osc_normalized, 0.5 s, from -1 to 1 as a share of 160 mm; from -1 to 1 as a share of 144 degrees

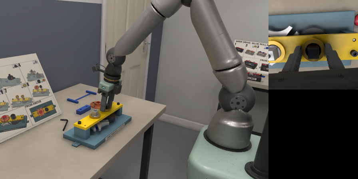R 531 32 948, 16 0 -99, 1 -100 0, 45. Camera 52 833 1360, 38 -86 -33, -90 -43 8

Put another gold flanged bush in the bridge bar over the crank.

[0.006, -0.001, -0.013, 0.000, 0.000, 0.000, 0.29]
